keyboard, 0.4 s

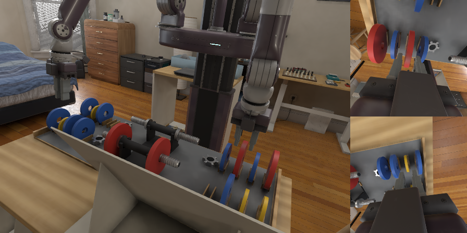R -385 289 716, -6 99 -10, -88 -1 47, 20. L 238 319 532, 9 98 17, -88 0 48, 32. Base. Camera 455, 4 43 90, 100 -9 0

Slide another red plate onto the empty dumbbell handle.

L> d2 f16 w3
